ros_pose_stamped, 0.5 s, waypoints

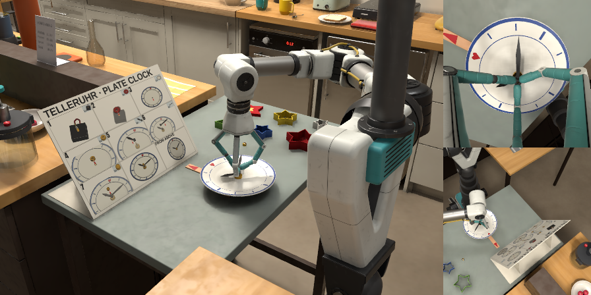R 434 -136 34, 0 0 -100, -100 -7 0, 8, tips 0 -9 166, 10 6 167, -9 6 167. Camera -254 684 728, 59 -64 -49, -74 -67 -1
pose: {position: {x: 0.4336, y: -0.1364, z: 0.0341}, orientation: {x: -0.732, y: 0.681, z: -0.002, w: 0.000}}
gripper: {position: 0.0077}
thumb: {thumb_x: 0.0000, thumb_y: -0.0088, thumb_z: 0.1658}
index: {index_x: 0.0097, index_y: 0.0057, index_z: 0.1673}
middle: {middle_x: -0.0089, middle_y: 0.0058, middle_z: 0.1672}

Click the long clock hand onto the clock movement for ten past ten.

pose: {position: {x: 0.4335, y: -0.1363, z: 0.0298}, orientation: {x: -0.731, y: 0.682, z: -0.002, w: 0.000}}
gripper: {position: 0.0000}
thumb: {thumb_x: 0.0000, thumb_y: -0.0047, thumb_z: 0.1639}
index: {index_x: -0.0003, index_y: 0.0017, index_z: 0.1623}
middle: {middle_x: 0.0000, middle_y: 0.0019, middle_z: 0.1622}
